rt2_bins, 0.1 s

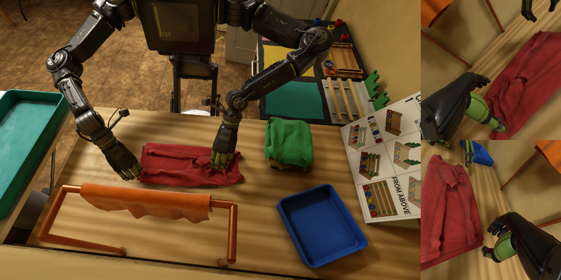R 573 -114 92, 0 0 -100, 61 79 0, 36, tips 15 22 124, 21 72 125, 4 72 125, -13 73 122, -28 75 109. L 487 197 95, 0 0 -100, -97 26 0, 96, tips 15 12 123, 21 -106 124, 4 -106 125, -12 -107 122, -28 -102 104. Base. Camera 862 196 812, -51 -5 -86, -9 100 0

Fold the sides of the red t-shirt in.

0 128 128 128 128 128 128 160 128 128 128 128 128 128 128 128 128 128 128 128 128 128 128 129 131 126 128 128 133 15 128 123 128 128 133 128 128 132 128 128 132 128 128 132 130 128 128 128
